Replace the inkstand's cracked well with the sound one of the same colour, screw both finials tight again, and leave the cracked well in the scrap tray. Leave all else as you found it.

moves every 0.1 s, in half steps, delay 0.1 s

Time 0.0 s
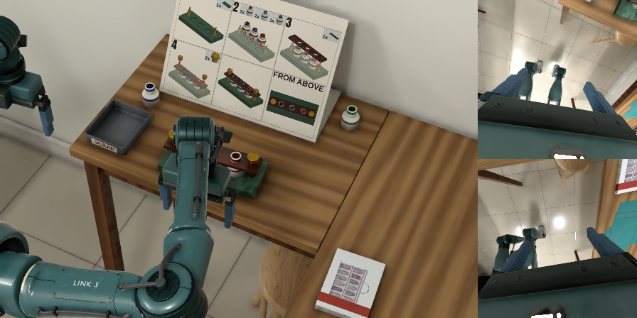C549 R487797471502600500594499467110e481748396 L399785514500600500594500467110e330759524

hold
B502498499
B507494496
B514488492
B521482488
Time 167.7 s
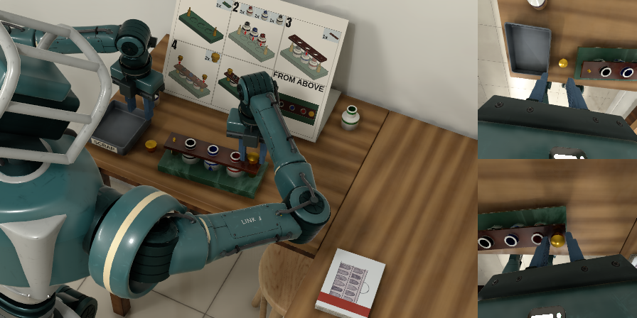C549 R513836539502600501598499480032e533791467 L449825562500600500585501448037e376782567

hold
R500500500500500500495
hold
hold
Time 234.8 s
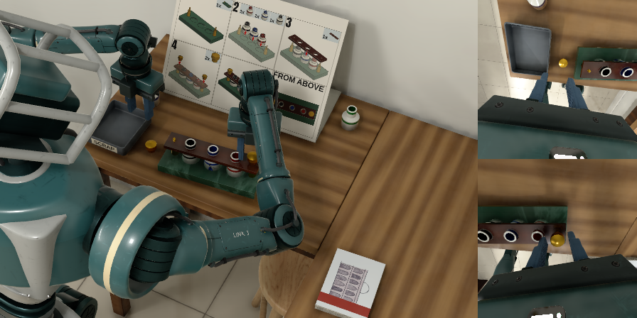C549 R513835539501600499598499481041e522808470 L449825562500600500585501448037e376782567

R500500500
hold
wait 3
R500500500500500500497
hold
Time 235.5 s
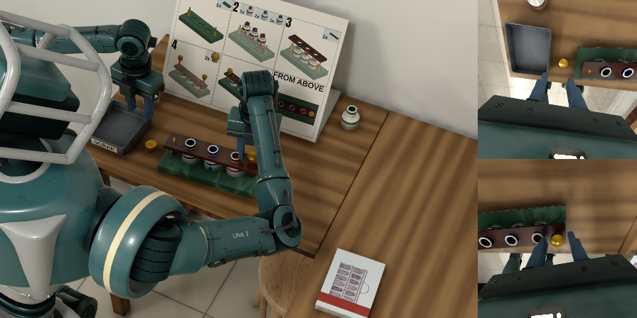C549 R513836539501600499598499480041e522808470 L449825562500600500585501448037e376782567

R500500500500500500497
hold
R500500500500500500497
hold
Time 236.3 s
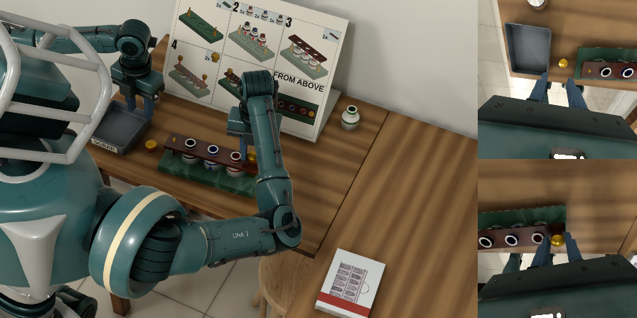C549 R513836539501600499598499480026e522808470 L449825562500600500585501448037e376782567

R500500500500500500497
hold
R500500500500500500497
R500500500500500500497
R500500500500500500497
hold
R500500500500500500497
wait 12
R500500500500490500500
R500500500500460500500
R500500500500432500500
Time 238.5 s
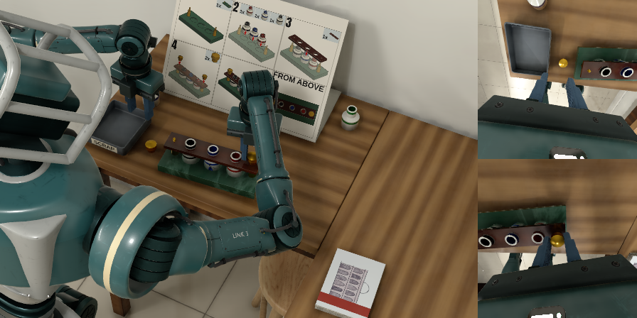C549 R513835539501600499599499486026e523808470 L449825562500600500585501448037e376782567

R500500500500422500500
R500500500500420500500
R500498500499418501500
R500498500499420501500
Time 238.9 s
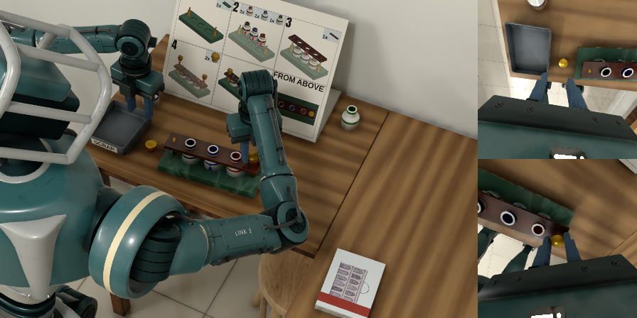C549 R513835540501600500591499543026e525804469 L449825562500600500585501448037e376782567

R500500500501420501500
R499500499501420501500
R500498500499420501500
R500500500499420501500
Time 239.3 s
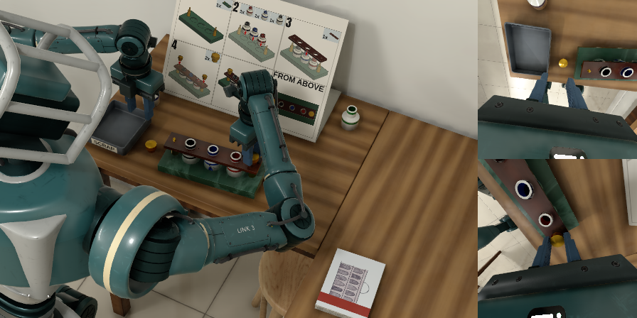C549 R512835539500600500551500586026e528801469 L449825562500600500585501448037e376782567

R499500499501420501500
R499498499501420501500
R500498500499420501500
R500500500499420501500
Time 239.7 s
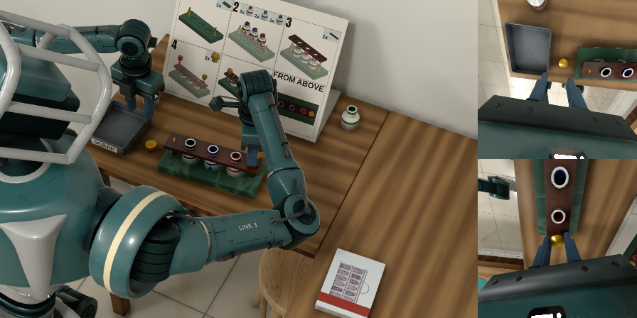C549 R512835539500600500494500600026e530798468 L449825562500600500585501448037e376782567

R500500500499420501500
R499500499500420500500
R499498499501420501500
R500498500500420503500
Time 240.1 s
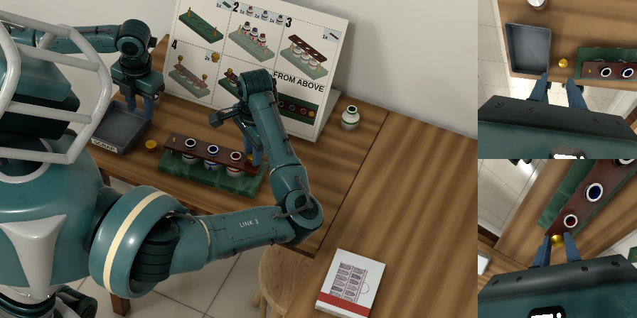C549 R512835538500600499439500579026e531795468 L449825562500600500585501448037e376782567

R500500500499420501500
R500500500499420501500
R500498500499428501500
R500498500500458500500
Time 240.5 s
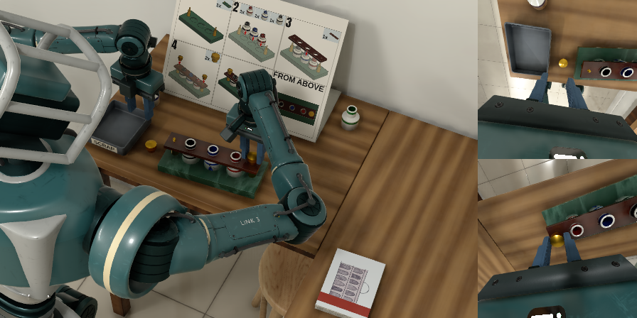C549 R512835538499600498403500526026e532793468 L449825562500600500585501448037e376782567

hold
R500500500
hold
R500500500500500500500
R500498500
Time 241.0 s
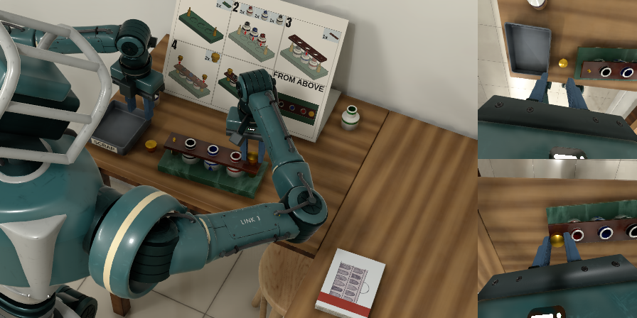C549 R512835538500600498402500520026e532793468 L449825562500600500585501448037e376782567

hold
R500496500
hold
R500496500
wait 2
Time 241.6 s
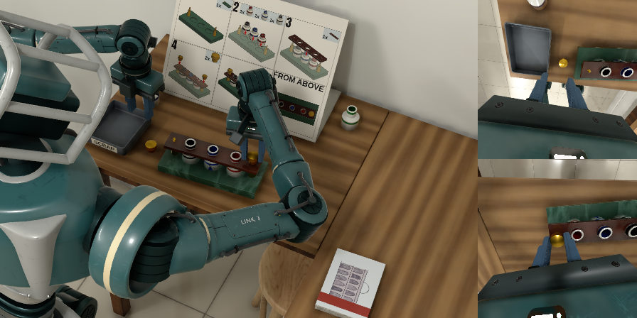C549 R512835538500600498402500520026e532792468 L449825562500600500585501448037e376782567

R500498500e503492500
hold
R500496500e504488499
hold
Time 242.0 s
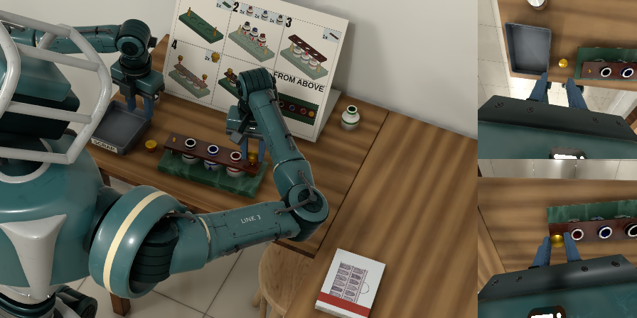C549 R512834538500600498402500520026e533791468 L449825562500600500585501448037e376782567

hold
R500498500
hold
hold
hold
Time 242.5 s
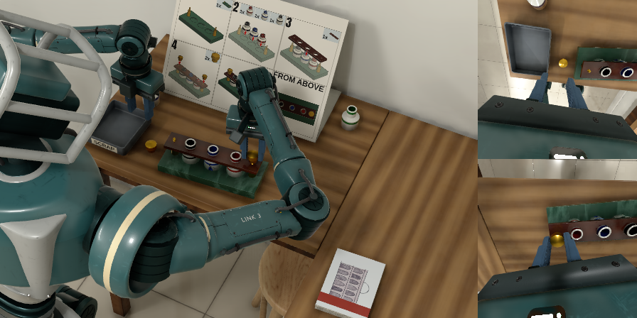C549 R512834538500600498402500520026e533790468 L449825562500600500585501448037e376782567

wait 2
R500500500
R500498500500500500497
R500494500500500500497
R500488500500500500497
R500484500500500500497
R503482497500504500497
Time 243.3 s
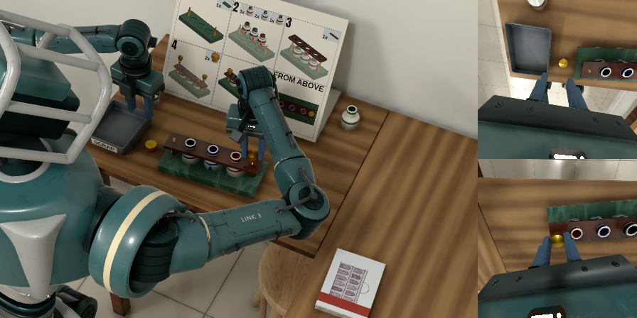C549 R512832538500600498402500520026e533789468 L449825562500600500585501448037e376782567

R507482496500514500497e507486496
R514486495500524500497
R522490494500532500497
R525494492500536500500
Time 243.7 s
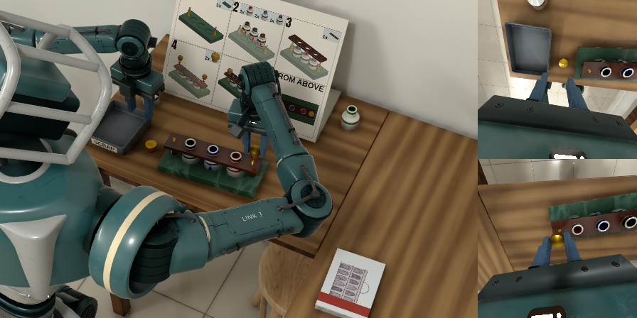C549 R514829537500600498405500532026e534787467 L449825562500600500585501448037e376782567

R529498490500538500500
R530500489500538500500
R530500489500538500500
R530500489501538499500
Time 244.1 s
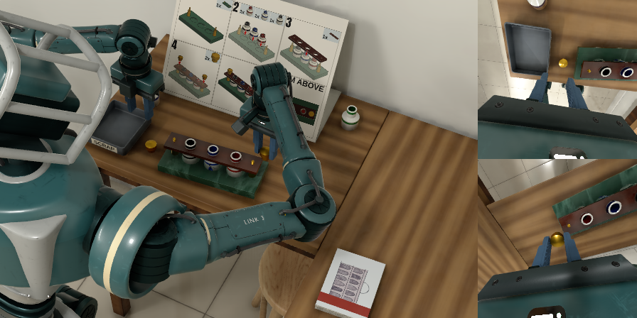C549 R520829535499600499418500557026e536788464 L449825562500600500585501448037e376782567

R533500489501538499500
R530502489500538500500
R529508490500538500500
R525516492500538500500
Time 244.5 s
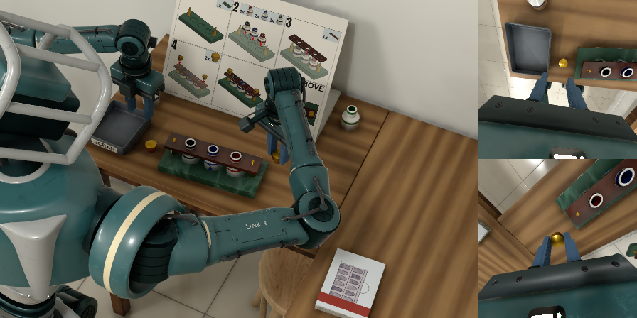C549 R527829533499600499438500578026e537789460 L449825562500600500585501448037e376782567

R514526495500538500500
R504532499500536500500
R500532503501536499500
R500532503501538499500
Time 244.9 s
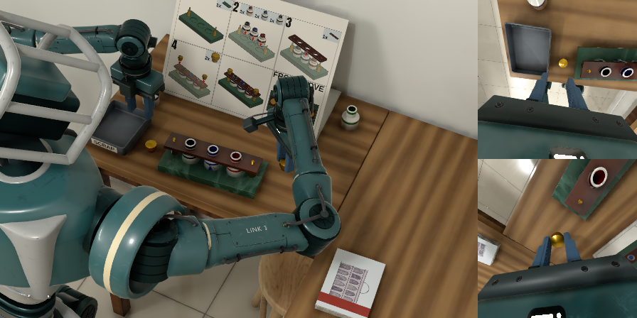C549 R530835533499600500462500592026e537792459 L449825562500600500585501448037e376782567

R499532501500538500500
R499532501501538501500
R500530500501538501500
R501528499500538500500
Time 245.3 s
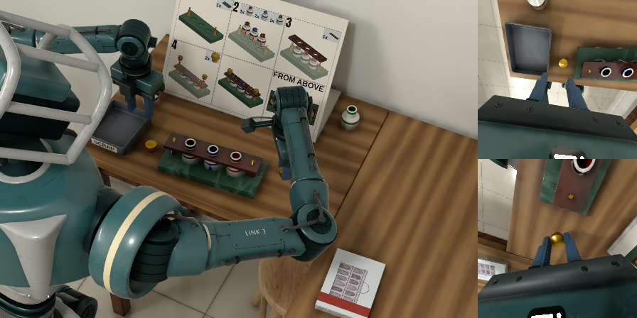C549 R530842533499600501490499599026e535796458 L449825562500600500585501448037e376782567

R500526500501538499500
R499524499501536499500
R499520499500536500500
R500516500500534500500
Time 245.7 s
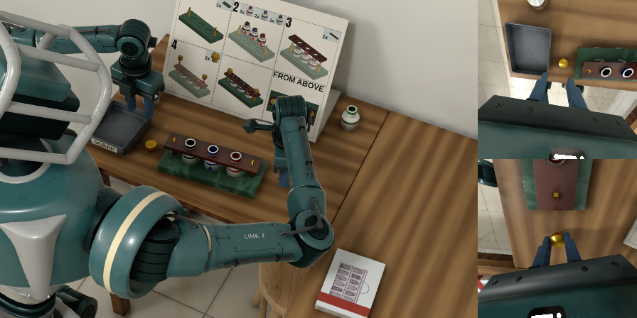C549 R530847533500600502518498598026e534799458 L449825562500600500585501448037e376782567

R500514500500524500500
R500510500500512500500
R500506500500504500500
R499502499500502500497
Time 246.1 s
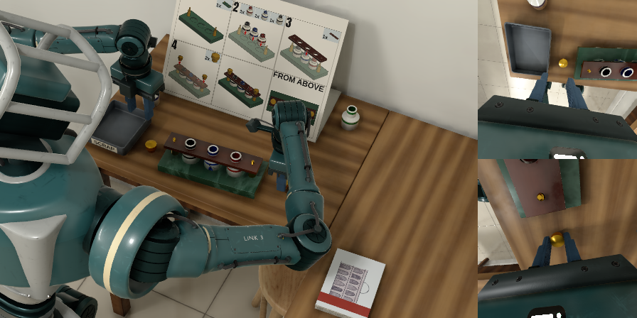C549 R530850533500600502532499595026e534800458 L449825562500600500585501448037e376782567

R499500499500500500497
R500498500500500500497
R500500500500500500497
R500500500500500500497
R500500500500500500497
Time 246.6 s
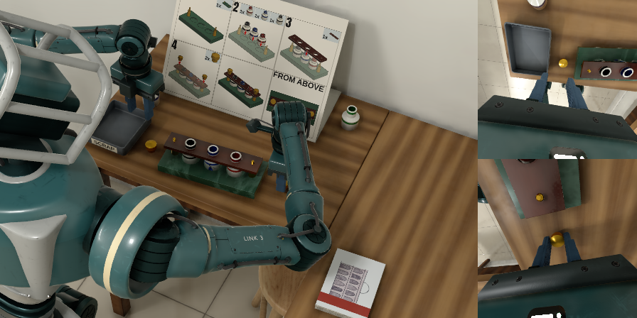C549 R530850533500600502533499594026e534800458 L449825562500600500585501448037e376782567

R500498500500500500497
R500498500500500500497
R500500500500500500497
R500502500500500500497
R500504500
R500506500
